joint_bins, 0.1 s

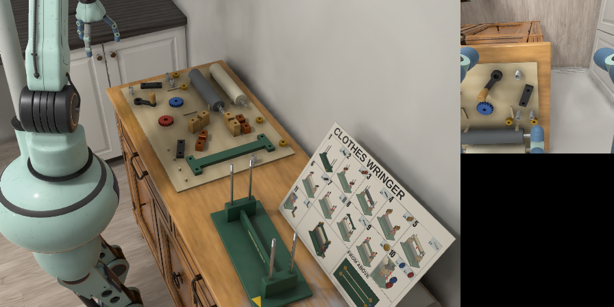R joints -66 28 95 -4 55 11, 215 477 214, 0 1 -100, 54 84 1, 126, tips 0 -72 148, 61 35 148, -61 35 148. Torso joints 322. Base. Camera -50 -1070 1061, 33 67 -67, 90 -44 1

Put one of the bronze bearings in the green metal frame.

139 125 136 129 122 127 223 128 126 127 131 130 127 125 130 127 128 128 128 128
